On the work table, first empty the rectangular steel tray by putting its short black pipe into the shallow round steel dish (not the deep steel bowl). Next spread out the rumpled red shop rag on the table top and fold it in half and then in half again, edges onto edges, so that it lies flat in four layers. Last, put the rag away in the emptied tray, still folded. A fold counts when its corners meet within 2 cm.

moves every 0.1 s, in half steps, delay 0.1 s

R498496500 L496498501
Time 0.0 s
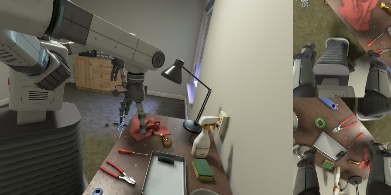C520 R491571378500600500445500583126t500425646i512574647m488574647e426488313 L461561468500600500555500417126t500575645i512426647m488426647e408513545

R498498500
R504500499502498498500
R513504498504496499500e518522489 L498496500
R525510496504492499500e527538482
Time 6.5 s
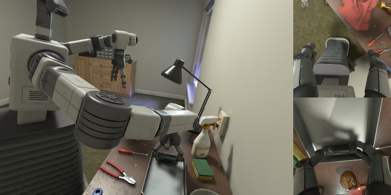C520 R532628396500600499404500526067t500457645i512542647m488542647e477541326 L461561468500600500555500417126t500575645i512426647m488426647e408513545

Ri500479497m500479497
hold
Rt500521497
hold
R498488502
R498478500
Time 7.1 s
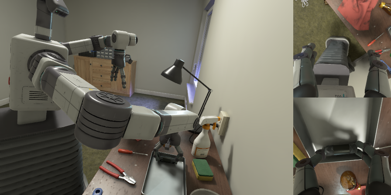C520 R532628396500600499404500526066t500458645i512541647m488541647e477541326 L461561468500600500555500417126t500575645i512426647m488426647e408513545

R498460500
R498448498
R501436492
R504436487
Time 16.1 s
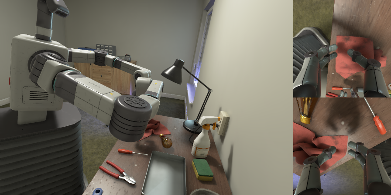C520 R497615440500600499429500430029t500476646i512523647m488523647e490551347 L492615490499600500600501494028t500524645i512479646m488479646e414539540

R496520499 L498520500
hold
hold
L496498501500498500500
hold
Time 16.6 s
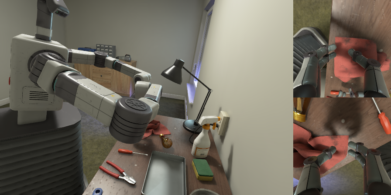C520 R497618440500600500429500430029t500476646i512523647m488523647e489552347 L492618490500600500600500494029t500524646i512478646m488478646e414541540

hold
L498496500
hold
L496494499
L496492501
hold
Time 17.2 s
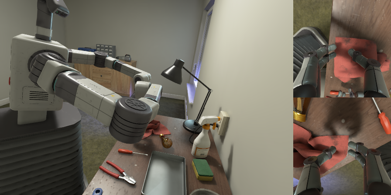C520 R497618440500600500429500430029t500476646i512523647m488523647e489552347 L492618490500600500600500495029t500524646i512478646m488478646e414541540

hold
hold
R498506502500502500500 L498506502
R500516502500504500500 L498518502
R500530500500506500500 L497532504500498500500
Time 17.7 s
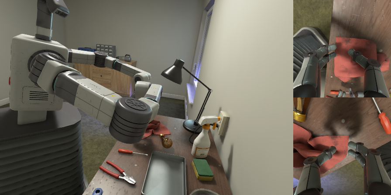C520 R497619440500600500428500430029t500476646i512523647m488523647e489553347 L492619491500600500600500495029t500524646i512478646m488478646e414542540

R500540500500508500500 L499540504500496500500
R498540500500508500500 L499538504
R498532500 L498532502500498498500
R498520500 L496522501
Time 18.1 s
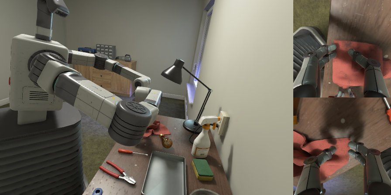C520 R497626440500600500425500434029t500476646i512523647m488523647e489555348 L492626491499600500600501497029t500524646i512478646m488478646e414545539

R498510500 L498512500
R498504500
hold
hold
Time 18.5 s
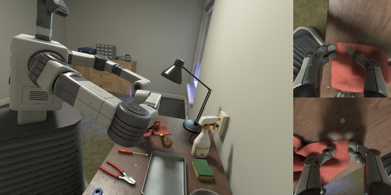C520 R497629440500600500425500434029t500476646i512523647m488523647e489556348 L493629491500600500600500497029t500524645i512478646m488478646e414547538

Rt500503500i500497500m500497500 Lt500497500i500502500m500502500
Rt500505500i500495500m500495500 L496500501t500495500i500504500m500504500
Rt500505500
Rt500505500i500495500m500495500 Lt500495500i500504500m500504500
Rt500505500i500495500m500495500 Lt500495500i500504500m500504500
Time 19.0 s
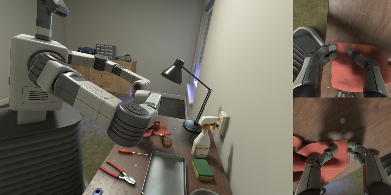C520 R497630440500600500425500434022t500480646i512519646m488519647e489556348 L492629491500600500600500497023t500520645i512480646m488480646e414547538

Rt500505500i500495500m500495500 Lt500495500i500504500m500504500
Rt500505500i500495500m500495500 Lt500495500i500504500m500504500
Rt500505500i500495500m500495500 Lt500495500i500504500m500504500
Rt500505500i500495500m500495500 Lt500495500i500504500m500504500
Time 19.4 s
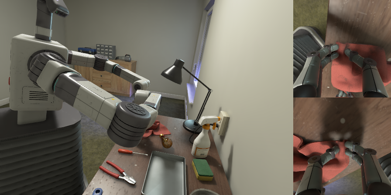C520 R497630440500600500425500434011t500485646i512514646m488514646e489556348 L492629491500600500600500497013t500515645i512484646m488484646e414547538

Rt500505500i500495500m500495500 Lt500495500i500504500m500504500
Rt500506500i500495500m500495500 Lt500495500i500504500m500504500
Rt500501499i500494499m500494499 Lt500495500i500504500m500504500
Ri500493499m500494499 Lt500495500i500504500m500504500
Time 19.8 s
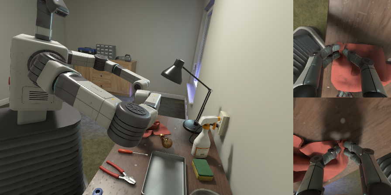C520 R497629440500600500425500434005t500489646i512511648m488510647e489556348 L492629491500600500600500497004t500510646i512488646m488488646e414547538

Ri500493499m500494499 Lt500494500i500505500m500505500
Ri500494500m500494500 Lt500499500i500506500m500505500
Ri500494500m500494500 Lt500500499i500507499m500506499
Ri500498499m500498499 Li500503499m500507499
Rt500513495i500490495m500490495 Lm500507499
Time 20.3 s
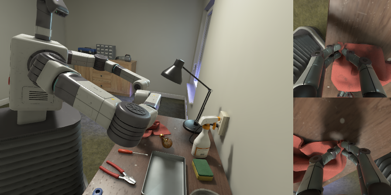C520 R497629440500600500425500434000t500487646i512505648m488505648e489556348 L492629491500600500600500497001t500509647i512490648m488491647e414547538

Rt500524488i500482490m500482490 Lm500507499
Rt500530483i500477487m500477487 Lt500493497i500507497m500506497
Lt500482491i500515494m500514493
Rm500477487 Lt500472484i500522489m500521488
Lt500470482i500523488m500523487
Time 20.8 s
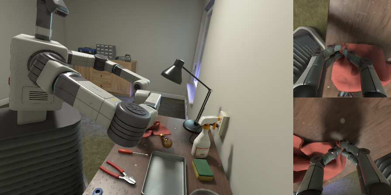C520 R497630440500600500425500434000t500490645i512504647m488504647e489556348 L492629491500600500600500497000t500509646i512492647m488493647e414547538

hold
Lt500472482
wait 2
R498490500 L498492502
R498478500 L498478502
R498458500 L498458502
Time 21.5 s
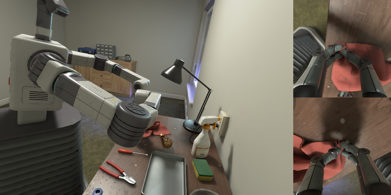C520 R497628440500600500425500434000t500490645i512504647m488504647e489556347 L492628491500600500600500497000t500507645i512493646m488494647e414546539

R496440501500504498500 L498440500
R496428501500512498500 L499428504498500498500
R493422503501522496500e508474503 L501422508498502498500
R493418505501534494500 L506418515499502496500
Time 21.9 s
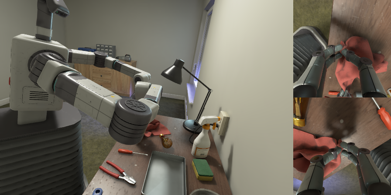C520 R497616440501600500421501439000t500490645i512504647m488504647e489553347 L493616492501600500600499498000t500507645i512493646m488494647e414541541

R493412507501544492500 L507412517499502494500e492456513
R491408505499548492500 L509408520497502491500
R491408507499550492500 L509408518497502491500
R491410507501550492500 L509410520499502492500
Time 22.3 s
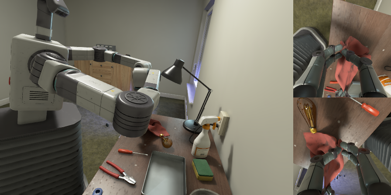C520 R496598441507600500406506466000t500490645i512503647m488504647e491547347 L495598495506600499600494496000t500507645i512493646m488494647e411532544

R490412508501548492500 L509412520500502490500
R492412513500544486500 L510412524498502486500
R492416523500538478500e524466551 L511418528496504479500
R492422535500530467500e526446561 L516422539495508469500
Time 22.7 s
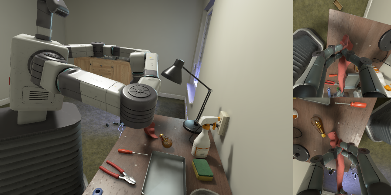C520 R495581443515599498401515498000t500491645i512503646m488504647e494543352 L498581500515599498599485494000t500507645i512493646m488494647e408525547

R492428545497520459500e526430575 L517430545495510461500
R493434550494514454500e522420585 L516434547496510455500
R494442548493512456500e514420584 L515442545495510457500
R496454536496510467500e505434568 L512452535496510465500
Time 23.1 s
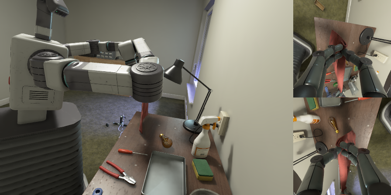C520 R495566452542590492410543511000t500490645i512502646m488504647e499530367 L502567509541591493590458489000t500507645i512494646m488494647e398521557

R498468524498506477500e500456547 L508468522496506477500
R499484508500502490500 L505484509498502489500
R498494500501500496500 L502494500501500496500
R498498498
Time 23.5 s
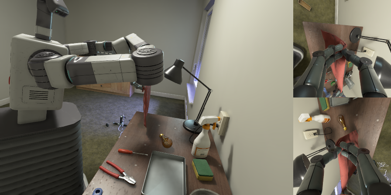C520 R495561457554584488418555514000t500490645i512502646m488504647e499520377 L505561513553584489583445486000t500507645i512494646m488494646e391523563

hold
hold
L496496501
L496498501
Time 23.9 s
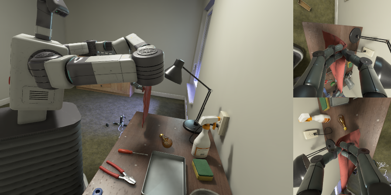C520 R495561457554584489418555514000t500490645i512502646m488504647e499520377 L505561513554584489583445486000t500507645i512494646m488494646e391523563

L496498501
R498498500
hold
hold
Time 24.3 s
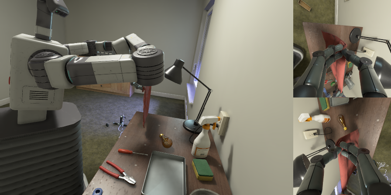C520 R495561457554584489418555514000t500490645i512502646m488504647e499520377 L504561513554584489583445486000t500507645i512494646m488494646e390523563

R508498501499500492500e497484504 L510498502499500492500
R524500502497500483500e495470503 L526498502497502483500
R543502507495502471500e491454515 L548502506495502471500
R561504511495502461500e488446520 L567504510493502458500
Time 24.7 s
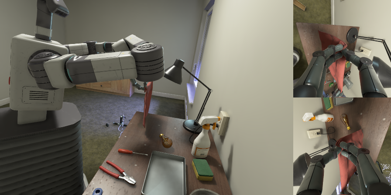C520 R499562457560579487422562513000t500490645i512502646m488504647e498516377 L509561513560579488578439486000t500507645i512494646m488494646e390524563

R575504511494502452500e487446528 L579506512492502452500
R580504508492502452500e484446536 L586506509492502452500
R587506503493502456500e481448537 L593508502494500454500
R590508495494500462500e488468522 L594510496493500460500
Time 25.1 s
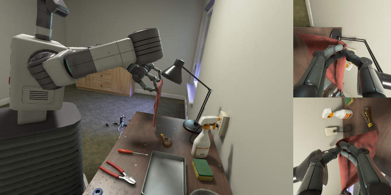C520 R515563459582555483446584510000t500490645i512502646m488504647e496505382 L526563515581556483555417489000t500507645i512494646m488494646e392533563

R596508486495500469500e497490508 L598506486494500466500
R593512479496500477500e505512493 L595510480496500475500
R591514477497500481500e508520489 L591512477497500479500
R583518480496500485500e507518493 L583518480497498483500
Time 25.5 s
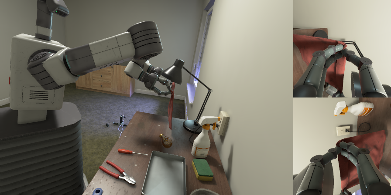C520 R536565457591536481465593507000t500490645i512502646m488504646e494501384 L547565513591537481536407492000t500507645i512494646m488495646e402542554

R553524489 L553526487
R517532497502500502500 L517532495500498500500
R479542503504500511500 L479540504503500509500
R458548509505498517500 L456546507503500517500
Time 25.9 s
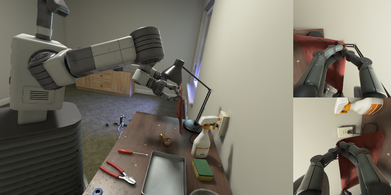C520 R544572455592535481466594507000t500490645i512502646m488504646e496506383 L556572511592535481534406493000t500507645i512494646m488495646e410549543

R445554511504498523500 L443552511504500521500
R443556511506500525500 L441554510506500525500
R443554511505500527500 L443556511505500527500
R443556511505500529500 L443554511505500529500
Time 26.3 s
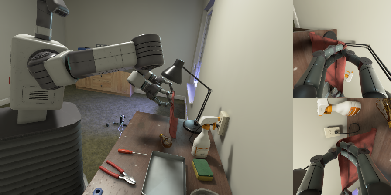C520 R535583457586549482452587510000t500490645i512502646m488504647e497510384 L546583513586548483547413490000t500507645i512494646m488495646e406548549

R443556511505500529500e507524509 L442556508507500530500
R441556512507500530500e507530507 L439554510507500530500
R441556512507500530500e508540503 L439556510507500532500
R441554510507500530500e509544497 L441552512507500532500
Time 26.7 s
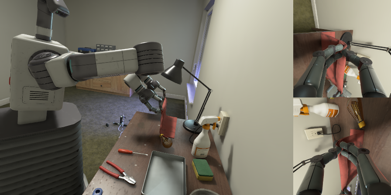C520 R523596459573566485435575513000t500490645i512502646m488504647e498515385 L534596516574566486565425487000t500507645i512494646m488494646e402547553

R441554510506500534500e506538499 L439552510506500534500
R439554512508500536500 L437554511506500536500
R441544512508500536500 L441544512506500536500
R435548511508500538500 L437550511508502538500
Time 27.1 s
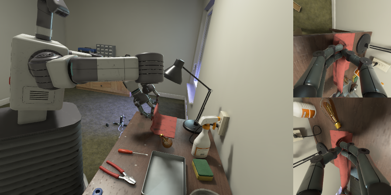C520 R510608462555582488419557517000t500491645i512502646m488504647e500523385 L521608518556582489581443484000t500507645i512494646m488494646e400546555

R437548511508500538500 L437548511510502538500
R439548512508500536500 L437546511508500538500
R443540511507500532500 L443540511506500534500
R452528510505500527500 L452530508505500527500
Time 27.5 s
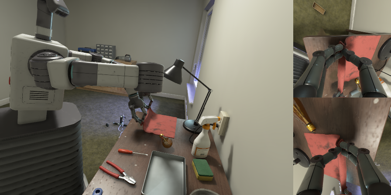C520 R496620465530595493407531519000t500491645i512502646m488504647e500532383 L507619521530595494593469481000t500507645i512494646m488494646e401546554

R462518506505500519500 L462518506505500519500
R477508504504500511500 L475506504502500511500
R487500502
R494498499500500502500 L496498501502500502500
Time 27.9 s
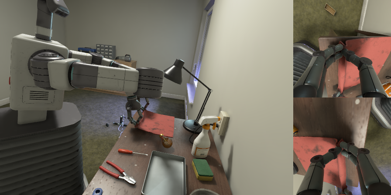C520 R490623466521598496404521520000t500491645i512502646m488504647e500535382 L502622522521598496596479480000t500507645i512494646m488494646e402546554

hold
hold
hold
R498496500 L496496499
hold
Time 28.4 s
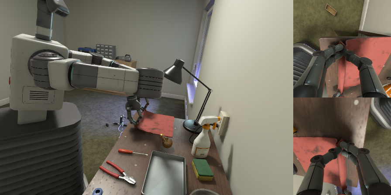C520 R490623466520598495404521520000t500491645i512502646m488504647e500535382 L502623522520598496596480480000t500507645i512494646m488494646e402545553

hold
R498496500
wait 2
Rt500523486i500483490m500481489 Lt500477485i500518490m500518490
Rt500506495i500500497m500499496 Lt500495495i500501497m500502497
Rt500485500i500521500m500519499 Lt500517500i500482500m500483500
Rt500478501i500522500m500525500 Lt500525501i500477501m500477501
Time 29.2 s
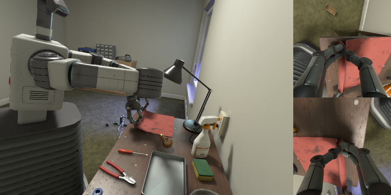C520 R490622466520598495404521520000t500491644i512505646m488506646e500535382 L501622522520598496596479480000t500507644i512493646m488493646e402545553

Rt500475502i500527501m500526501 Lt500527502i500475501m500474501
Rt500487501i500515501m500514501 Lt500514500i500487500m500486500
Rt500496500i500507500m500505500 Lt500504500i500495500m500495500
hold
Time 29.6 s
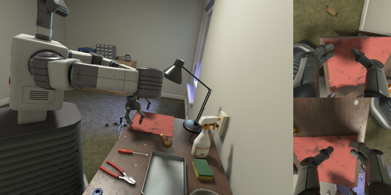C520 R490622466520598495404521520045t500468645i512529646m488530647e500535382 L501622522520598496596479480046t500533645i512470647m488469647e402545553

Rt500501500
Lt500499500
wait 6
R498496500 L498496500
R498494500500500502500 L498494500500500502500
R498490500501500506500 L498490500501500506500
R500484500502500511500 L498484500502500511500
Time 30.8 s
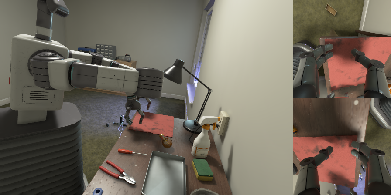C520 R490622466520598495404520520045t500469645i512530646m488531647e500535382 L501622522520598496596480480045t500532645i512469647m488469647e402545553

R500482500504500513500 L498482500502500513500
R498482500504500511500 L498482500502500511500
R498486500503500509500 L498486498501500508500
hold
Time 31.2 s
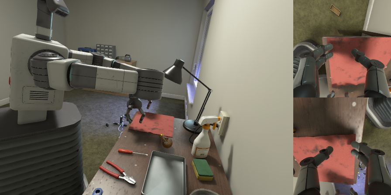C520 R490619466511599498403511520045t500469645i512530646m488531647e500535378 L501619522511599498597489480045t500532645i512469647m488469647e406543550

hold
R496498501
hold
hold
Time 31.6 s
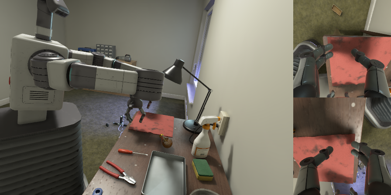C520 R490619466510599498403510520045t500469645i512530646m488531647e500535378 L501619522510599497597490480045t500532645i512469647m488469647e406543549

hold
L498498500
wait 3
R496500499t500504500i500496500m500495500 L496500501502500500500t500495500i500505500m500505500
R494504499500498502500 L494502501502500502500
R490510498501498506500t500504500i500496500m500495500 L489508502501500504500t500495500i500505500m500505500
